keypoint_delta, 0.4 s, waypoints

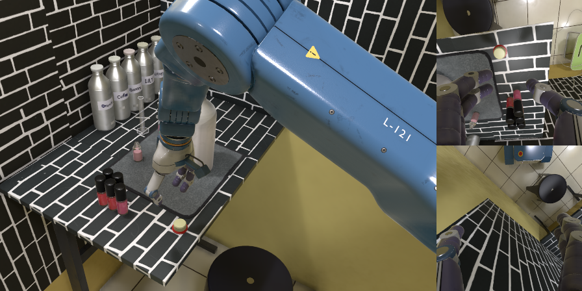R 594 261 784, 0 100 0, -96 0 -28, 126, tips 0 -75 146, 12 74 147, -12 74 147. L -65 564 571, -9 99 9, -64 1 -77, 46, tips 0 32 145, 12 -31 147, -12 -31 147. Camera 703, 4 61 80, 100 -7 0

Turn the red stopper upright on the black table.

R500499499500500501500500501 L504546514520503478509502497t500500500i500499500m500499500
